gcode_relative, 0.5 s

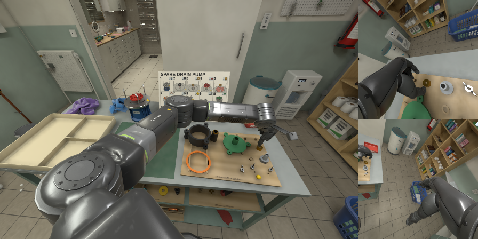R 378 -335 447, 0 0 -100, 100 0 0, 96, tips 15 -12 123, 21 106 124, 4 106 125, -13 107 122, -28 104 102. L 629 66 65, 0 0 -100, -97 26 0, 27, tips 15 -18 125, 15 -76 125, 7 -44 74, -10 -40 66, -21 -39 59. Base. Head 45 40. Camera 65 59 563, 52 54 -66, 71 -71 -2

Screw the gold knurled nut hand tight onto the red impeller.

T2 G91 G1 X0.0 Y0.0 Z0.0 A0.0 B0.0 C0.0 S78.5
T2 M100 (thumb) -0.2 23.8 -0.3
T2 M100 (index) 6.7 -27.0 -0.2
T2 M100 (middle) -1.8 -44.7 49.5
